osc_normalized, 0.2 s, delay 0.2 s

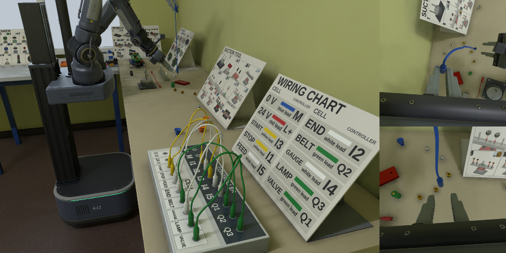R 473 -165 931, 67 4 -74, 12 -99 6, 28. L 522 -95 1227, 47 -17 -87, -88 -12 -45, 11. Base. Camera 218 -1594 1267, 22 88 -42, 97 -25 0

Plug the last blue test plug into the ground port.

[0.002, 0.000, 0.003, 0.000, 0.000, 0.000, 0.48, 0.000, 0.000, 0.000, 0.000, 0.000, 0.000, 0.99, 0.000, 0.000, 0.000]
